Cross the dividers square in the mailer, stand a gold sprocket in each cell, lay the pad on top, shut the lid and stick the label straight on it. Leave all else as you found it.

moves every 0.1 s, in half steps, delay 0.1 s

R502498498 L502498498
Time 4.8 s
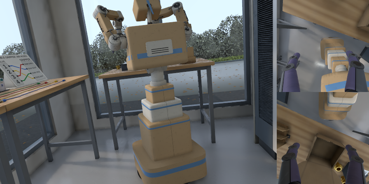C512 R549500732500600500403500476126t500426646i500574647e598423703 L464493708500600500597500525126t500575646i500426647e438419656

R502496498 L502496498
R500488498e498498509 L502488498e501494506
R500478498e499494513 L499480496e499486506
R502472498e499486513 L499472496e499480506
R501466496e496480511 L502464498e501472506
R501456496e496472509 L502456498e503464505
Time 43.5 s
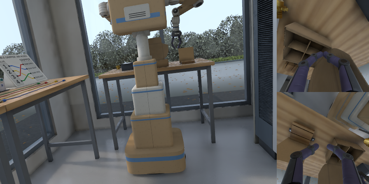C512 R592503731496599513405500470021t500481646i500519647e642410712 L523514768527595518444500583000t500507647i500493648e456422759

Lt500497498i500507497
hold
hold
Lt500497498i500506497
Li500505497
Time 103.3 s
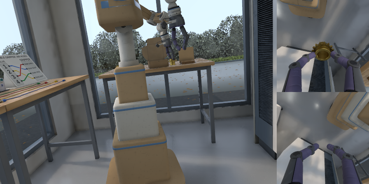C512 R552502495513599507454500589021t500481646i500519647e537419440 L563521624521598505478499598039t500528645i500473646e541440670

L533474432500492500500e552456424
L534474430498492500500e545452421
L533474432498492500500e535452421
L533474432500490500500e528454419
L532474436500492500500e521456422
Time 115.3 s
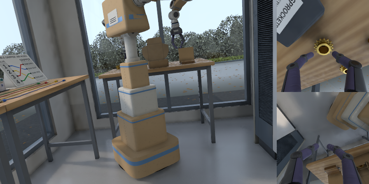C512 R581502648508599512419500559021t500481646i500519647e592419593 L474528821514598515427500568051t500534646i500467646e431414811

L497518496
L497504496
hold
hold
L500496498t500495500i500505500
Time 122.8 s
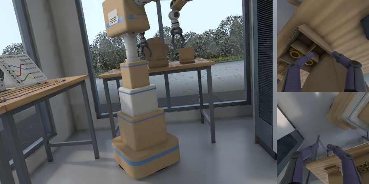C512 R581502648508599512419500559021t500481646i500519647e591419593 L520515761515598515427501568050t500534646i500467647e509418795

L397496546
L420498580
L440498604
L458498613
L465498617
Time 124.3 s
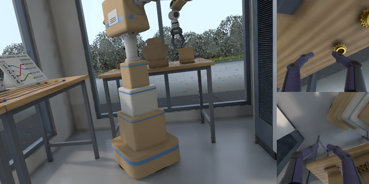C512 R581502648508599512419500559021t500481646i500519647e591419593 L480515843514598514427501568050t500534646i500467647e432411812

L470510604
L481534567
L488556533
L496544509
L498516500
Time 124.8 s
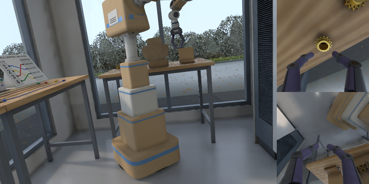C512 R581502648508599512419500559021t500481646i500519647e591419593 L475524863514598514427501569050t500534646i500467647e444417815

L497502496
L499498496502500500500
L499498496
hold
L499500496
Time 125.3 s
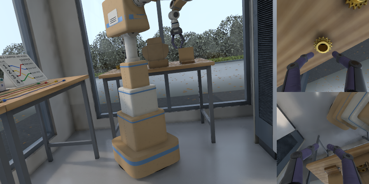C512 R581502648508599512419500559021t500481646i500519647e591419593 L475525863515598515427500568050t500534646i500467647e446418815

L497512495
L494524493
L495534495
L497534496
L499520496
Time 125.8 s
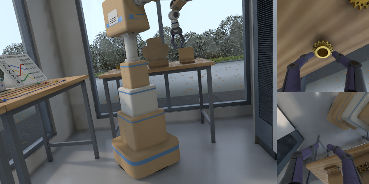C512 R581502648508599512419500559021t500481646i500519647e591419593 L474532862514598515427501568050t500534646i500467647e448422815

hold
hold
hold
Lt500495500i500505500
hold
Lt500495500
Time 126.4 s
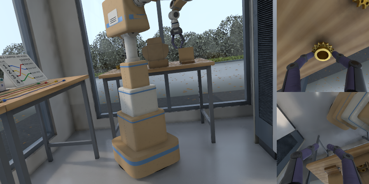C512 R581502648508599512419500559021t500481646i500519647e591419593 L474533862515598515427501568050t500534646i500467646e449424814

Lt500501500i500504500
Li500504500
hold
Li500504501
hold
Li500504500
Li500505500
Li500506500
Lt500499500i500502500
Lt500491498i500512497
Lt500483496i500523493
Lt500479494i500530489
hold
L498496498t500480494i500530489
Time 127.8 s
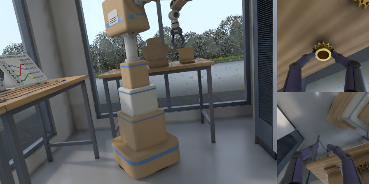C512 R581502648508599512419500559021t500481646i500519647e592419593 L475533862515598515427501568040t500530646i500473646e449424814

L498492498
L498482498
L498452500
L498420500
L504404481
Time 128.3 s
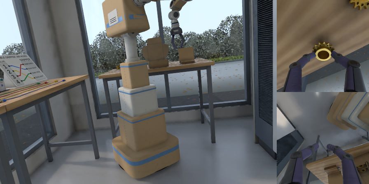C512 R581502649508599512419500559021t500481646i500519647e591419593 L474529863514598515427500568039t500530646i500474646e447421815

L513404452
L522438418
L530474390
L534494377
L536496376
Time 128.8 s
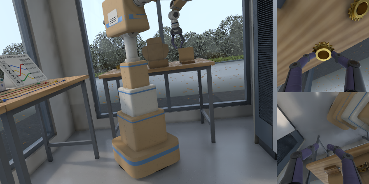C512 R580502648508599512419500559021t500481646i500519647e591419593 L478512847514598516427500568039t500530646i500474646e431411812

L535496372
L532496377
L533494373
L533494375e561510520
L534496379
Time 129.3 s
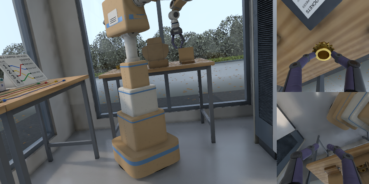C512 R581502648508599512419500559021t500481646i500519647e592419593 L488512814514598516427500568039t500530646i500474646e434412813

L534496379
L530498377
L532496377e693526487
L536496378e728524449
L546496384e728518408
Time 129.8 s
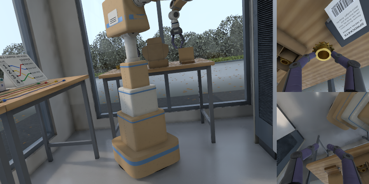C512 R581502648508599512419500559021t500481646i500519647e592419593 L497512781515598515427500569039t500530646i500474646e469419815

L570498412e676484402
L595498446e606462429
L609500486e538464478
L612502518e497484505
L600510530e488502511
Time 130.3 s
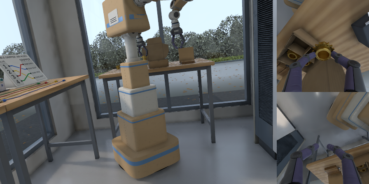C512 R581503648508599512419500559021t500481646i500519647e592419593 L519513763514598516427499568039t500530646i500474646e508416796

L577516527e495510503
L544512515e500508498
L515502505
L500498502
hold
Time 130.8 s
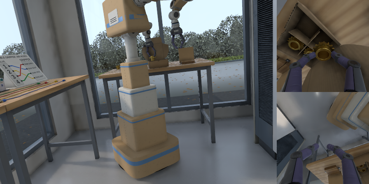C512 R581502648508599512419500559021t500481646i500519647e591419593 L536516768514598515427500568039t500530646i500474646e508417797

hold
hold
L499522496
L501550494
L501560496
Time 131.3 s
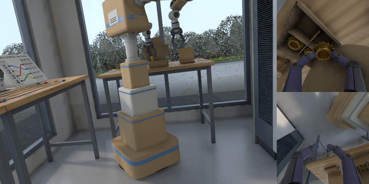C512 R581502648508599512419500559021t500481646i500519647e591419593 L536518768514598515427500569039t500530646i500474646e507419797

L500556498
L496542501
L496526501
L498510500
L498500500
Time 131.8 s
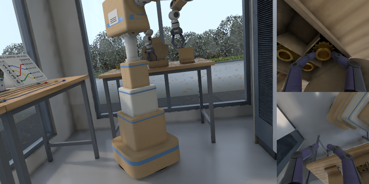C512 R581502648508599512419500559021t500481646i500519647e591419593 L537532767514598515427500568039t500530646i500474646e507429794

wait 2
L498498498t500490498i500515496
Lt500501500i500501500
Lt500502500i500498500
Lt500503500i500496500
Lt500503500i500496500
hold
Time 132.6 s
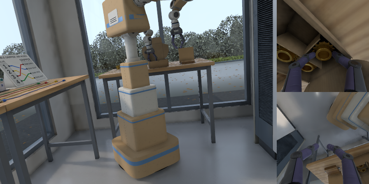C512 R581502648508599512419500559021t500481646i500519647e591419593 L537533767515598515427500568045t500533646i500471646e507429794

Lt500499500i500497500
hold
L496480499i500498500e506484501
L491444494e508460509
L474422485i500498500e506452511
L449422472t500501500e509456504
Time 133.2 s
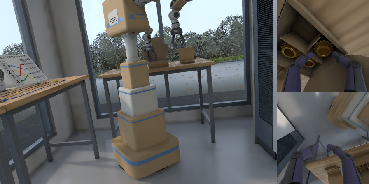C512 R581502648508599512419500559021t500481646i500519647e591419593 L536525766515598515427501568048t500533646i500468646e508425795

L424440479
L403466504500500502500
L397488538
L405498565
L413500581
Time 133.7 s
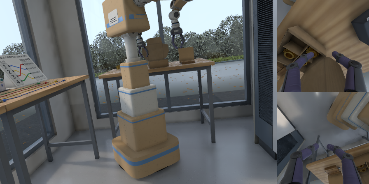C512 R581502648508599512419499559021t500481646i500519647e591419593 L514515768515598515427501569050t500534646i500467646e502419801

L416498587e323498573
L418498586
L416498589
L419498590
L419498590
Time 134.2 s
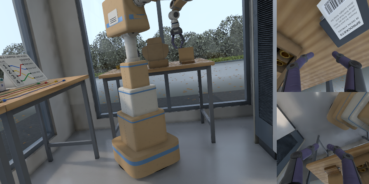C512 R581502648508599512419500559021t500481646i500519647e591419593 L491515792514598515427500568051t500534646i500467646e456417816

L420498588
L420496588
L420498588
L420498586e428486458
L420498586e443494463
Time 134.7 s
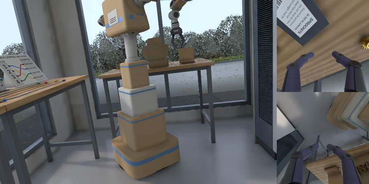C512 R580502648508599512419500559021t500481646i500519647e591419593 L470515816514598514427500568051t500534646i500467646e420410806

L418498586e464496473
L420498586
L420496588
L420500586
L421504584
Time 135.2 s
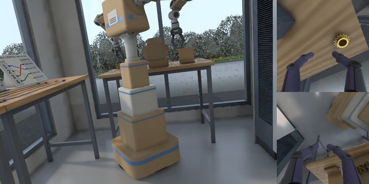C512 R581502648508599512419500559021t500481646i500519647e592419593 L448515841515598514427501569051t500534646i500467646e411408800

L440522565
L463550538
L484552513
L496526501
L497508496
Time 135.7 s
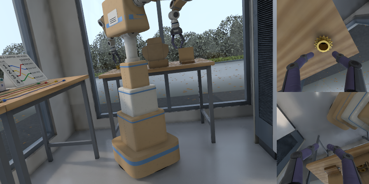C512 R581502648508599512419500559021t500481646i500519647e591419593 L437525853514598514427501569051t500534646i500467646e421411807

L497498496502500500500
hold
hold
L502498498
hold
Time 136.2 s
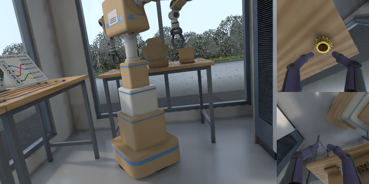C512 R580502648508599512419500559021t500481646i500519647e591419593 L437525853515598515427500569051t500534646i500467646e422412807

L499504496
L495518495
L493530495
L495536497
L499528496e526526507
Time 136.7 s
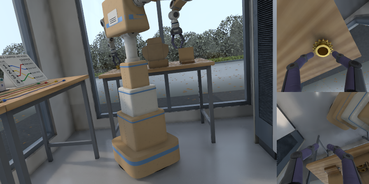C512 R580502648508599512419500559021t500481646i500519647e591419593 L436531853515598515428501569051t500534646i500467646e426414809

L499514496
hold
hold
hold
Lt500495500i500505500
hold
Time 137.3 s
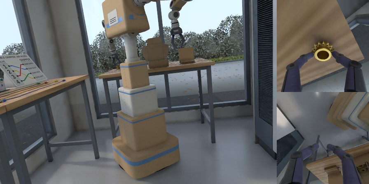C512 R581502648508599512419500559021t500481646i500519647e592419593 L436534853515598515428500569049t500532646i500467646e429417810

Li500500501
Li500505499
Lt500489497i500516496
Lt500482495i500527492
Lt500479493i500531490
L499496496
L499492496
L500488498
L498468500
L496436503e458460484
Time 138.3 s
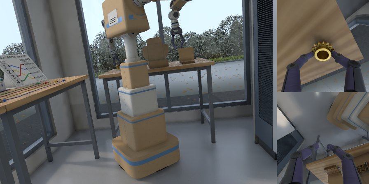C512 R580502648508599512419500559021t500481646i500519647e592419593 L436532853514598515427500569048t500531646i500466647e428416810

Re501498504 L505412495e448444474
L521402475e446440466
L543420450
L568458425
L579486410
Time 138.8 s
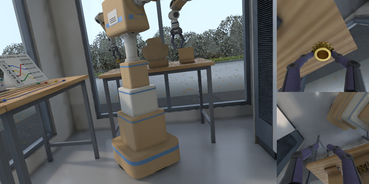C512 R580502648508599512419500559021t500481646i500519647e591418593 L442513846514598516427500569048t500531646i500466647e415403803

L585494405
L582494403
L584494403
L580496404
L582496403
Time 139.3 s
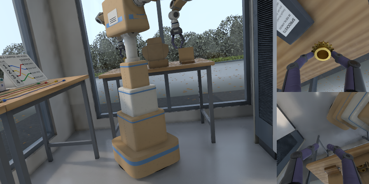C512 R581502648508599512419500559021t500481646i500519647e592418593 L465512821514598516427500569048t500531646i500466647e416403803

L582496401
L581496399
L573496399498500500500
L568496394e635568531
L565496389e678564522
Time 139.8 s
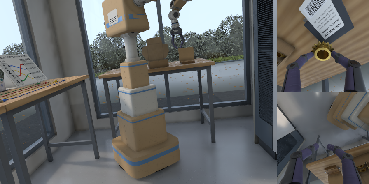C512 R581502648508599512419500559021t500481646i500519647e592418593 L484512797514598515428500569048t500531646i500466647e434415812

L559496392e718546498
L556496396e745516460
L554496397e752492417
L556496405e717466386
L569496410e672444375
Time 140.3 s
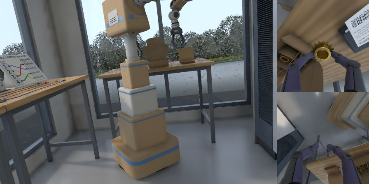C512 R581502648508599512419500559021t500481646i500519647e592419593 L502512768515598514428502569047t500530646i500466647e492425806

L586498421e612446391
L600500443e553466438
L606504462e522484469
L593512477
L572518485
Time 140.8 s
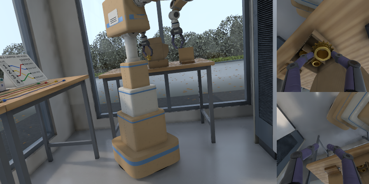C512 R581502648508599512419500559021t500481646i500519647e592419593 L526513750514598516427500569047t500530646i500466647e519415783

L537510492
L512502498
hold
hold
hold
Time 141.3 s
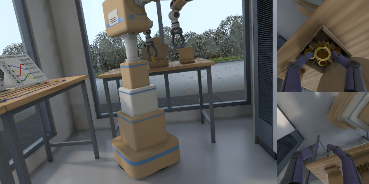C512 R581502648508599512419500559021t500481646i500519647e592419593 L537516748514598515427500569047t500530646i500466647e521417780

hold
L500522500
L502550502
L498560502
L496556501
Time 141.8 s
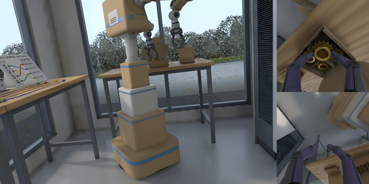C512 R581502648508599512419500559021t500481646i500519647e592419593 L537524748514598515427500569047t500530646i500466647e520421780

L496544501
L498526500e498516492
hold
L496500501
hold
